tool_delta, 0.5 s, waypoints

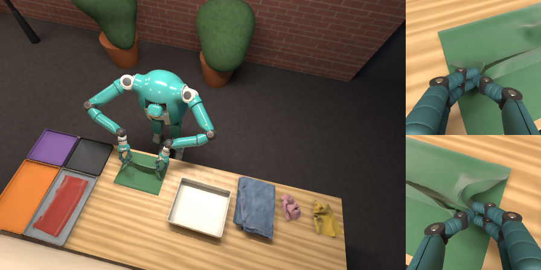R -499 1611 645, 8 78 -62, -99 -3 -17, 0, tips 0 -5 145, 12 6 145, -12 4 146. L -246 1611 585, -35 78 -52, -81 3 59, 0, tips 0 5 145, 12 0 145, -12 -3 147. Base. Camera 2483, 5 87 48, 100 -5 0

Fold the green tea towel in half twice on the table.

R500499500497501478500t500524485i500482491m500481489 L500502500503501522500t500476485i500516491m500522488 B500500500
